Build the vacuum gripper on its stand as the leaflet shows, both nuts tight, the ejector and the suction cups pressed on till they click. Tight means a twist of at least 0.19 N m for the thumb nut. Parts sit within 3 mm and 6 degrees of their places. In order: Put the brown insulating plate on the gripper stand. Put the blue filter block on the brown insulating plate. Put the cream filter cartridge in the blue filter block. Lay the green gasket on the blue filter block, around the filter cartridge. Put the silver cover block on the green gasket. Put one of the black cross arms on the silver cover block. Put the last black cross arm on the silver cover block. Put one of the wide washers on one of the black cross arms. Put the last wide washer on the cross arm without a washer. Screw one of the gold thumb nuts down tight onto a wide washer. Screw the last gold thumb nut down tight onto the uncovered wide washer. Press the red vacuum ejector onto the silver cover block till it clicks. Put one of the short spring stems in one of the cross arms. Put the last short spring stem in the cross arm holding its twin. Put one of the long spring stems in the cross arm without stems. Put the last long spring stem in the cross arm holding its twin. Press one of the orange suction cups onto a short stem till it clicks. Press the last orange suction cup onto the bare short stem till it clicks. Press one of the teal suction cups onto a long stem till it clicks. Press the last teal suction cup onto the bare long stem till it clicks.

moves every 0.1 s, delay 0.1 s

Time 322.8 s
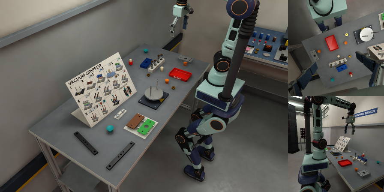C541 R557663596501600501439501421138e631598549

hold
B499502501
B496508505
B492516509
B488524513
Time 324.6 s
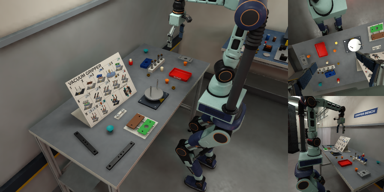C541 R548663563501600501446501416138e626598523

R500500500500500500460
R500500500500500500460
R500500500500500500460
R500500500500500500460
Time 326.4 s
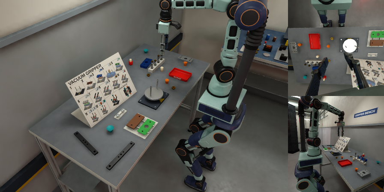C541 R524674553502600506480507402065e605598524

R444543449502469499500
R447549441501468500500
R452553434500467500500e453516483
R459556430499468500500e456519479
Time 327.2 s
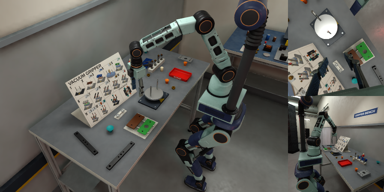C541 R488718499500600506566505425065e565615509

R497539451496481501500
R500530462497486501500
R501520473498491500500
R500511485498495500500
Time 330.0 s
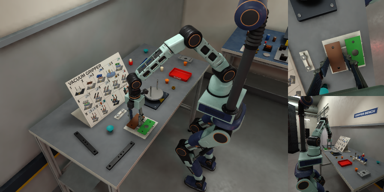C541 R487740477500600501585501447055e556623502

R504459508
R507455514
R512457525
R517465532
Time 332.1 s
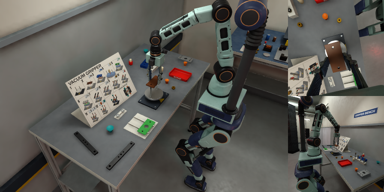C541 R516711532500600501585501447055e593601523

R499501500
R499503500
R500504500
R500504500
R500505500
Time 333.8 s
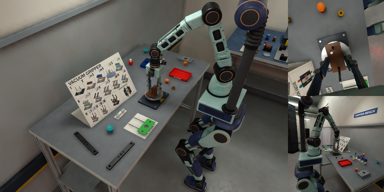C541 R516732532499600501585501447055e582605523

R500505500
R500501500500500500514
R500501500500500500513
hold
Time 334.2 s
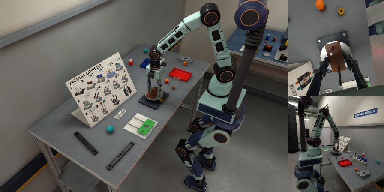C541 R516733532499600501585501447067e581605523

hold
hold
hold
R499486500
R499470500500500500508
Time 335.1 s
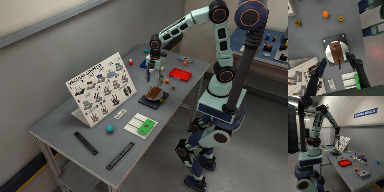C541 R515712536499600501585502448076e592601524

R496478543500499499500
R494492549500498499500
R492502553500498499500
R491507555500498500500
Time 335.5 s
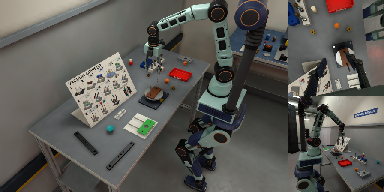C541 R513706557500600500586500450076e588602528

R492509555
R493509554501499501500
R493509553501498500500
R494509552
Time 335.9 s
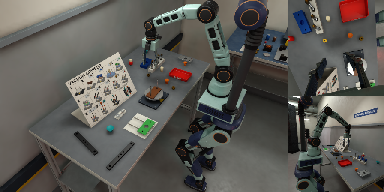C541 R510710580500600500588500452076e579608537

R495510553501499501500
R496509554501499501500
R496509553e481520525
R496509552501498501500e482522526
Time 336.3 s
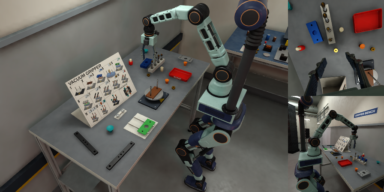C541 R509714604500600500588500453076e570616549

R495509552
R495510553501499501500
R494514551500499500500
R494520547500498500500
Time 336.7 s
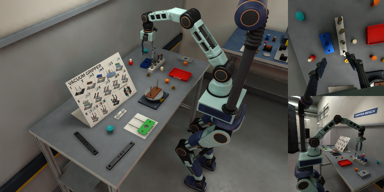C541 R507719627500600500589500455076e563629564

R495529535
R497534522
R498530510
R499521502
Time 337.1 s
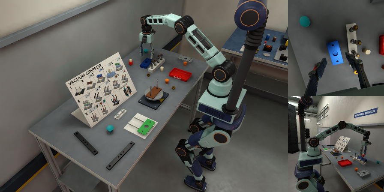C541 R505732638500600500590500456076e560641573

R500511499
hold
hold
R500499500
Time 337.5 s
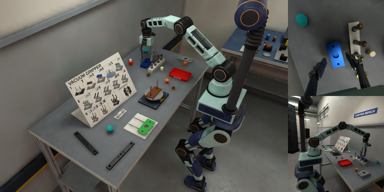C541 R505735638499600500590501456076e559641573

hold
hold
R500508500
R501516500500499500500
R501520500
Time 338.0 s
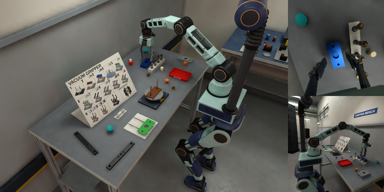C541 R505738638499600500590501457076e559642574

R500518500
R500515500
R500512500
hold
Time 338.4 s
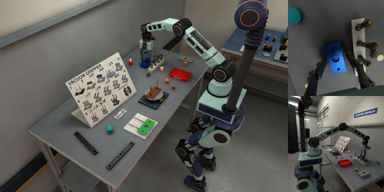C541 R505745638499600500590501457076e558645575

R500502500
hold
R500500500500500500460
R500500500500500500460
R500500500500500500460
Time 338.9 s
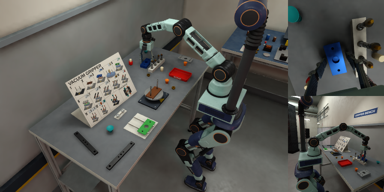C541 R505745638499600500590501457069e558645575

R500500500500500500460
R500500500500500500490
R500500500500500500490
R500500500500500500490
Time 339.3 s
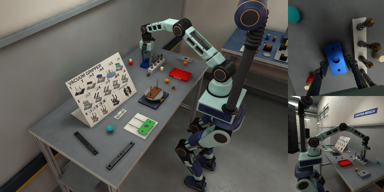C541 R505745638499600500590501457055e558645575

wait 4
R500487500
R500472500
R500456498
R501449492500501500500e506478486
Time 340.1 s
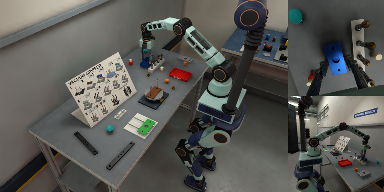C541 R505737638499600500590501457055e560641573

R502450482
R504457472
R505465461500501500500
R504474453500502500500
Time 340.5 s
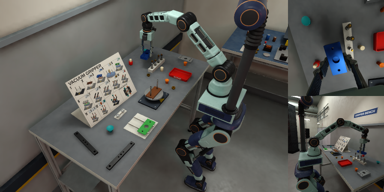C541 R506718628499600501590502456055e565627562

R504482448500502499500
R505488447499502499500
R506491448499502499500
R506492448499502500500
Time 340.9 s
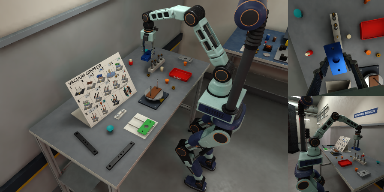C541 R508711606499600501588502453055e572614548

R506491448
R507490450499501499500
R506490450499502499500
R506491449
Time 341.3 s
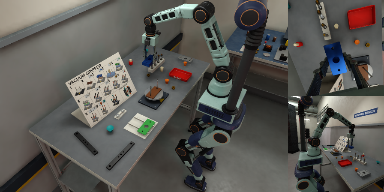C541 R511707583499600501587501451055e581606536

R506492448499501500500
R506492448499501500500
R506492447499502499500
R506491447
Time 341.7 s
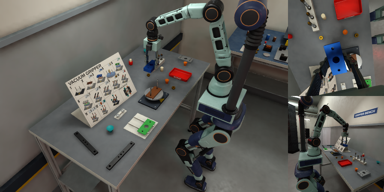C541 R513704560499600501586502449055e590602528

R505492449500501500500
R506494452500501500500
R506503460499501500500
R504513471499501500500
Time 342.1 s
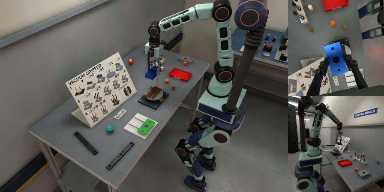C541 R515702538499600502585502448055e596600524

R502518485
R502517494
R501509500
R500502501
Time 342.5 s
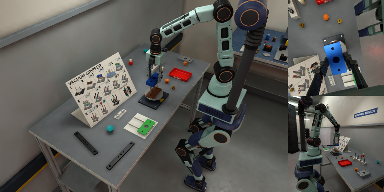C541 R516710532499600501585501447055e594600523

hold
hold
R500500500
R500502499
R500503499
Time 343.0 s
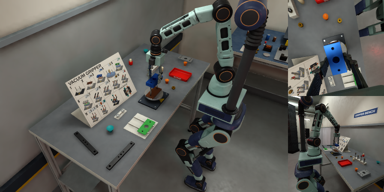C541 R516710533499600501585501447055e594600523

R500503500
R500504500
R501505500
R501503500
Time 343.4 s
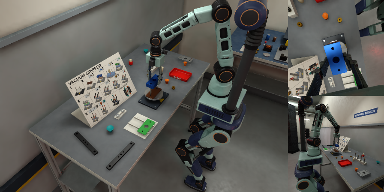C541 R516712532499600501585501447055e593601523

hold
hold
R500508500
R500518500
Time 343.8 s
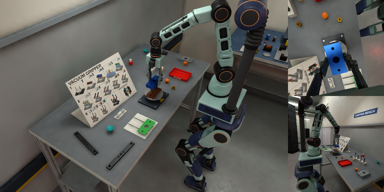C541 R516713532499600501585502447055e592601523

R500523500
R501523499e487504497
R500522499
R500520499
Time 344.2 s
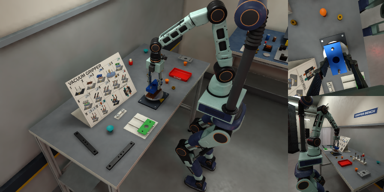C541 R516724532499600501585501447055e586603523

R500515500
R500509500
R501504500
R501501500500500500514
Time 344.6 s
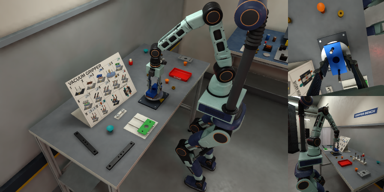C541 R516730532499600501585501447055e583604523

hold
hold
hold
hold
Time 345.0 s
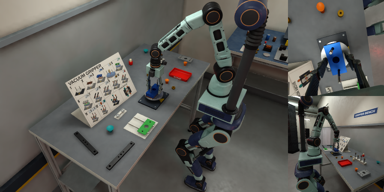C541 R516730532499600501585501447070e583604523

hold
R499489500
R499476502500500500474
R501463506
R503458512
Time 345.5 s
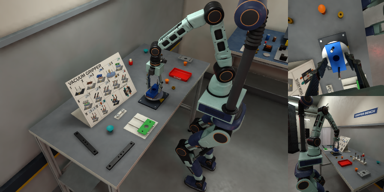C541 R516723533499600501585501447062e589602523

R506463524
R508474536
R509489546
R510501550
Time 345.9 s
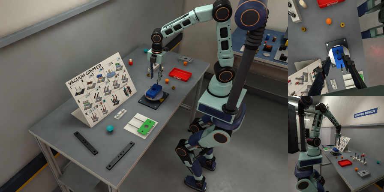C541 R519709545498600501585502447044e595600526

R511509550
R510510549
R510511550
R510510549
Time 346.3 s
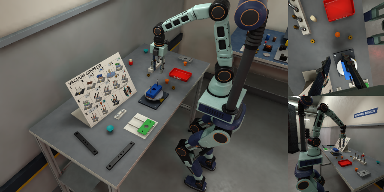C541 R524713567499600500585501447044e591602531

R510510549
R509510548
R511510549501501500500
R512509550e485510519
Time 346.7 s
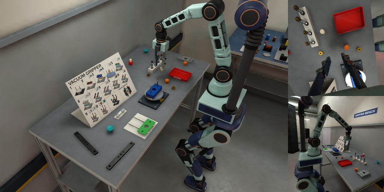C541 R529717589499600500585501447044e585605540

R512509549
R511512546
R509519537
R507526526
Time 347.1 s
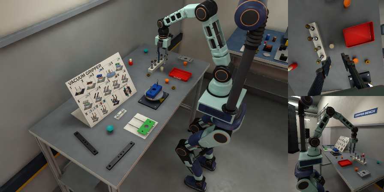C541 R534722609499600500584501446044e579611550

R503525513
R501519505
R500509500
hold
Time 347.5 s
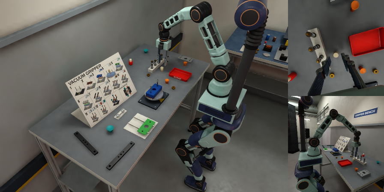C541 R535732614499600501584501446044e577614554

hold
R500500500
R500502500
R500512499
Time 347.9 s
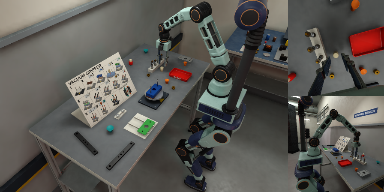C541 R535732614499600501584501446044e577614554

R499521499
R499522500
R499517500
R499510499
